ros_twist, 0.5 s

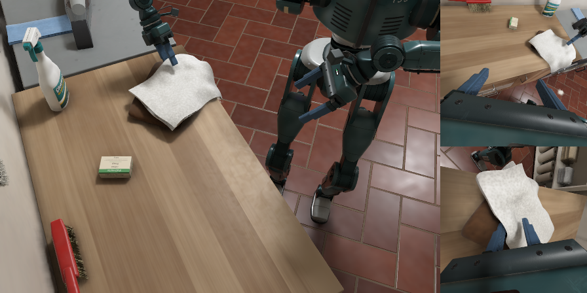R 211 -550 78, 27 52 -81, 36 73 58, 36. L 423 -100 266, 21 -67 -71, -95 -31 0, 101. Camera 1099 -91 940, -57 -18 -80, -32 95 2

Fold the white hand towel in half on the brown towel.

right_twist: {linear: {x: -0.007, y: -0.040, z: 0.052}, angular: {x: -0.01, y: -0.02, z: -0.02}}
right_gripper: {position: 0.040}
left_twist: {linear: {x: 0.000, y: 0.000, z: 0.000}, angular: {x: 0.00, y: 0.00, z: 0.00}}
left_gripper: {position: 0.101}
